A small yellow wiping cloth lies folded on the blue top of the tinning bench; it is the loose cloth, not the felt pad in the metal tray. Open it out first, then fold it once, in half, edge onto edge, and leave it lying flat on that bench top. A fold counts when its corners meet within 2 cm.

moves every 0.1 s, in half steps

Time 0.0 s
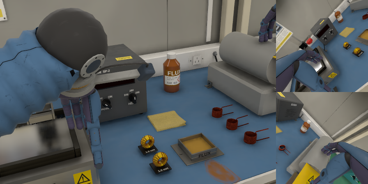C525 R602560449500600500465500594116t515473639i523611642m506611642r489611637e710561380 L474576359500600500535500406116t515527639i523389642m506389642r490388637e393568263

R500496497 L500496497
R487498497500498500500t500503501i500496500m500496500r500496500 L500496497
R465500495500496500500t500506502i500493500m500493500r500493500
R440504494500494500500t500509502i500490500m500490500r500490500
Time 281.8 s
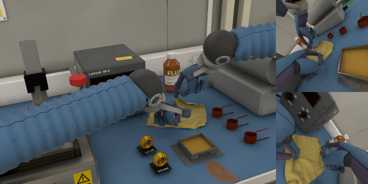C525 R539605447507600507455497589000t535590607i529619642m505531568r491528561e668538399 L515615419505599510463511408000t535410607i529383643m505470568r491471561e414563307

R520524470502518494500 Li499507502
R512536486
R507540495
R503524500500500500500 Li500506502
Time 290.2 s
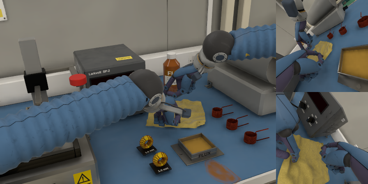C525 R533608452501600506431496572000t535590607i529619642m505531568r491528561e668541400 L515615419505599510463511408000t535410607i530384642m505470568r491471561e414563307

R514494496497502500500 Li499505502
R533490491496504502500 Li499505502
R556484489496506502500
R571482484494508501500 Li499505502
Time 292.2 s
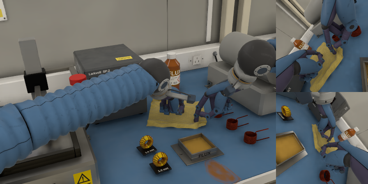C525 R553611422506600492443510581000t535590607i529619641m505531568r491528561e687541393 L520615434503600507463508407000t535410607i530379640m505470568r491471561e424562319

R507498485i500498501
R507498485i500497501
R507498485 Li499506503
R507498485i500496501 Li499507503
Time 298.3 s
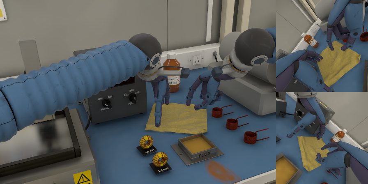C525 R544601425487599494458500591000t533566630i527615642m505528589r491525574e685539394 L512602430505600498478499403116t515527639i523389642m506389642r490388637e421553317

Rt483411510m501580554r498578565
Rt488447495i498498500r500570535
Rt494475492
Rm500510499r500518498
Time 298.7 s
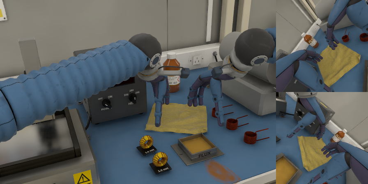C525 R544601425487599494458500591116t516476640i523611642m506607643r490601638e685539394 L512602430505600498478499403116t515527639i523389642m506389642r490388637e421553317

hold
hold
hold
Rr500501500
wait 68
R498498496t500504502i500499500m500499500r500499500 L498498499499500502500i500501500r500501500
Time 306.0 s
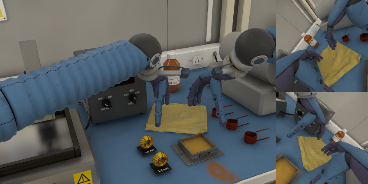C525 R544601425487599494458500591116t515473638i523611642m506611642r490612637e685539394 L512602430505600498478499403116t515527639i523389642m506389642r490388637e421553317

R499498494500502497500t500520503i500496500m500496500r500496500 L497498500t500497502i500504500m500504500r500504500
R498498493t500523503i500493500m500493500r500492500 L497500500500500503500t500493502i500508500m500507500r500508500
R497498495t500521502i500490500m500490500r500490500 L497500500500500503500t500490502i500510500m500510500r500510500
R497500495498500499500t500513502i500490500m500489500r500490500 L497500500499500504500t500489502i500510500m500511500r500511500
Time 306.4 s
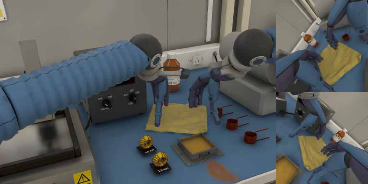C525 R544601424488599494458501591098t515492641i523605642m506605642r490605637e684539394 L512602431503600497478498403112t515522640i523395642m506395642r490395637e421553318

R498498493498502499500t500509502i500489500m500489500r500490500 L497500500t500491504i500510500m500511500r500510500
R498498493t500502498i500490500m500490500r500489500 L497500500500500503500t500489501i500510500m500511500r500510500
R498498493500502497500t499496497i500489500m500490500r500489500 L496500499500500503500t500489500i500511500m500510500r500511500
R498498493t499493498i500489500m500489500r500489500 L497500497t499489499i500511500m500510500r500511500
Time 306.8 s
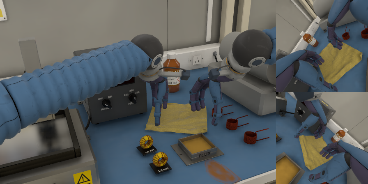C525 R544602423489599493460502591074t515500646i523589642m506590642r490590637e683539394 L511603431500600497478497403080t516505644i523411642m506411642r490410637e422552318

R497498495t500495496i500489500m500489500r500490500 L497500500499500502500t499495499i500511500m500511500r500511500
R497498495500502500500t501502498i500490500m500489500r500489500 L497500500499500504500i500510500m500511500r500511500
R498498493500502497500t500506501i500490500m500489500r500489500 L497500500t501495498i500510500m500511500r500511500
R498498493500502497500t500509502i500489500m500489500r500489500 L498500499500500503500t500495500i500511500m500511500r500511500
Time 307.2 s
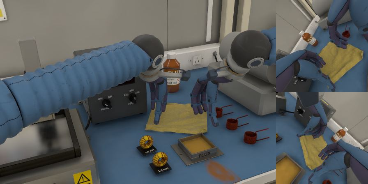C525 R543602422490599493461503592062t515499643i523576642m506575642r490576637e682539395 L510604432498600496478496403061t515500643i523424642m506425642r490424637e423552319

R496498492t500511501i500489500m500489500r500490500 L498500499t500493501i500511500m500511500r500510500
R498500493t500510501i500489500m500490500r500490500 L497500500499500504500t500492501i500511500m500511500r500510500
R497500495500502497500t500510501i500495500m500495500r500495500 L497500500t500490501i500505500m500505500r500505500
R498500496t500510501i500496500m500496500r500496500 L498500499t500489501i500504500m500504500r500504500
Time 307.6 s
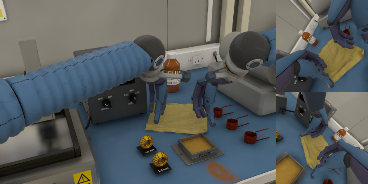C525 R543603421491599493462503592037t515511644i523563642m506563642r490564637e680539395 L510605432496600496478495403038t515491644i523437642m506438642r490437637e423552320

R497500495t500507500i500499500m500499500 L498502499t500488501
R498500496t500504500i500495499m500497499 L498504499t500498500i500503499m500502499
R500502497t500499500i500499500m500499500 L498504499499500502500t500492501i499506498m500503499
R500502497t500502500 L500504497t500499500i501500500m500499500
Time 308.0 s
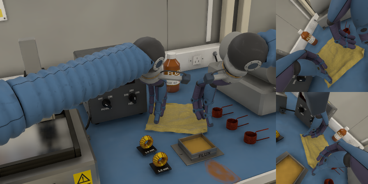C525 R543604421492599493462504592027t515518645i523559642m506560642r490562637e680539395 L509606432495600495478494403026t515482645i523441642m506440642r490438637e424553320

R500504497t500503500i500500499 L500502497i500499500m500499500
R500504497t500512501i499495498m500497499 L500502497t500492500i500502499m500501499
R500502497t500501500i500501500m500501500 L500504497t500500499i500499500m500500501
R498502499t500501500i500501501m500501500 L500504497t500500499i500499501m500500501
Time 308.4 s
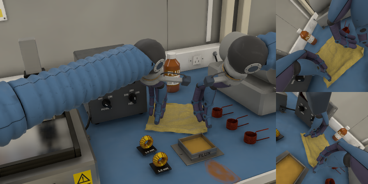C525 R543605421492599493462504592018t515525645i522557641m506559642r490562637e680540395 L510608432495600495478494403019t515475645i523442641m506440641r490438637e424553320

R497502497t500497499i501504501 L498504499i500497501
R498504496 L498504499
R500502497 L500504497t500501500e503502505
R500502497e496502502 L500502497
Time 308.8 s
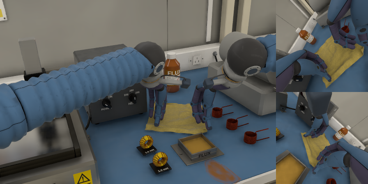C525 R542607421492599493462504592024t515522644i523561642m506561642r490562637e680541396 L509609432495600495478494403023t515477644i523439642m506439642r490438637e424553320

R500502497 L500502497
R500500497 L500500497
R500508497 L500508497
R498504499 L498506499
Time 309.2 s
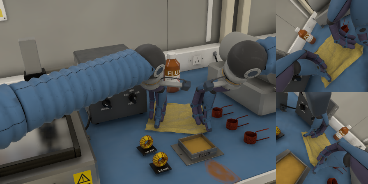C525 R543608421492599493462504592024t515522644i523561642m506561642r490562637e680541396 L509611432495600495478494403024t515478644i523439642m506439642r490438637e424554320

R498502499 L500504497
R498508496 L500506497
R499512494 L500508497
R498512496 L500508497
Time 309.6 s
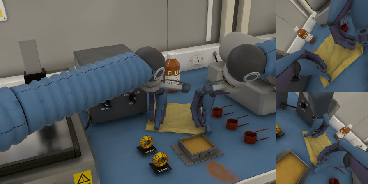C525 R542610420492599493462504592024t515522644i523561642m506561642r490562637e679542396 L510612432495600495478494403024t515478644i523440642m506440642r490438637e424555320

R498508499 L500510497m500499500
Li501499501
Li501498501m500499500
hold
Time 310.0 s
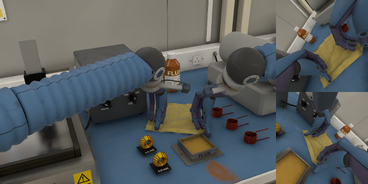C525 R542612420492599493462504592024t515522644i523561642m506561642r490562637e679543396 L510612432495600495478494403024t514479644i523441641m506439642r490438637e424555320

R500496497 Li501497502
Lt501499500
L498510496i501496502
hold
R498494499
L500510497500500500500i500495502
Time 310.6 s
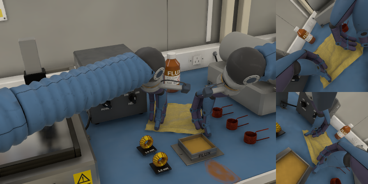C525 R542612420492599493462504592024t515522644i523561642m506561642r490562637e679543396 L510612432495600495478494403024t515478644i523441642m506439642r490438637e424555320

R498496499
hold
Li501494502
Rt500504500i500497500m500497500r500497500 L498508496508500499500t502503500i501490502m500497500r500496500
R503498500500498497500t500505500i500496500m500495500r500495500 L498506493521500497500t502506500i501487502m500495500r500494500
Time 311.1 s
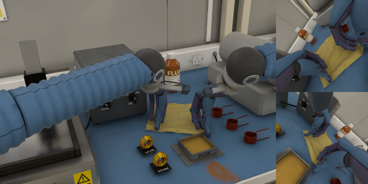C525 R542612420492599493462504592020t515524644i523560642m506559642r490560637e679543396 L510612432496600500478499402028t515480644i523436643m506437642r490436637e423555319

R503498500499496494500t500505500i500496500m500495500r500495500 L496504492522500495500t502506500i501487501
Rt500505500i500495500m500495500r500495500 L498504496514500496500t501506500i500496500r500498500
R500498500501500496500t500504499i500496500m500495500r500495500 L500506500i499504499m500499500
R501500498503500497500t500504499i500495500m500495500r500495500 L500508503500500500500t501504500i499506499
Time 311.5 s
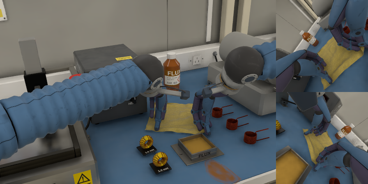C525 R543612421496600493461505592008t515530644i523554642m506552642r490554637e678542396 L510612433498600508478507403037t515484644i523430643m506434642r490433637e420558316

Rt500504499i500495500m500495500r500495500 L500510503496500502500
R500498497503500500500t500505499i500495500m500495500r500495500 L500512503489500504500
Rt500505499i500495500m500495500r500495500 L500512503486500504500i500501500
R498498499498500499500t500505499i500495500m500495500r500495500 L500514500487500503500
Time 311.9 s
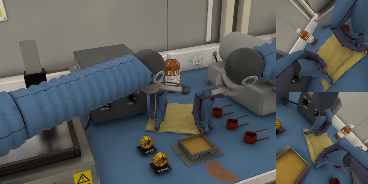C525 R543612421496600494461504592000t515537643i524549643m506546642r490547638e678542396 L510612434496600499478498403037t515486644i523433642m506434642r490433637e423556319

R498498499t500505499i499494500m500495500r500495500 L498512499490500502500
Ri499493499m500495500r500495500 Lt501500500
Rt500504500i498496498m500498499 Lt500497500i500501500m500501499r500503500
Rt501514498i497491495m500496497 Lt500492501i500503500m500502499r500506500
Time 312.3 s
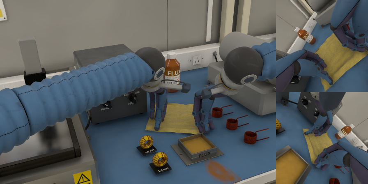C525 R543612421496600493461505592000t515537643i523547643m506544643r490542638e678542397 L510612434495600497478496403036t515486644i523435641m506434642r490434637e424556320

Rt502524496i496487493m500494496 Lt500487501i500505499m500503499
Rt502528495i496485493m500492496 L498510496t500487501
Lt500489501i500502500m500502500r500502500
Rm499492496 Lt501493501r500503500
Lt501501500i500496502m500498501r500497500
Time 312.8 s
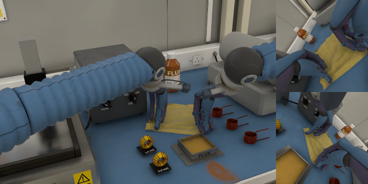C525 R543612421496600493461505592000t515539643i523547643m507544643r490542638e678542396 L510612433495600496478495403028t514481644i523440641m506437641r490440637e424555321

L498510499t501500500i500500501m500502501r500503500
Li500502501m500504501r500505500
L499510502500500500500r500505500
L499510502t501500500i501503501m500505500r500505500
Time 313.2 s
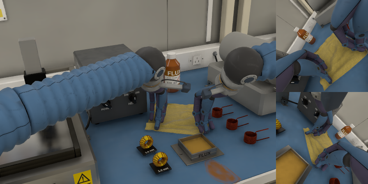C525 R543612421496600493461505592000t515540643i523547643m506544643r490542638e678542396 L510612434495600496478495403027t514483644i522442641m506441642r490444637e425555321

L499510502i501502501m500505500r500505500
L500510503500500500500i501503501m500505500
L500510503497500500500t501500500i500503501m500505500r500505500
L500510503i500503501m500505500r500505500
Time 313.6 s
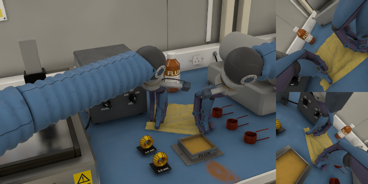C525 R543612421496600493461505592000t515540643i523547643m506544643r490542638e678542396 L510613435495600495478494403023t514484644i523447641m506446642r490449637e426555322

L500510503i500503501m500505500r500505500
L500508503499500502500i500502501m500505500r500505500
L500508503t500499500i500502501m500505500r500505500
L500508503i501502501m500505500e506502508
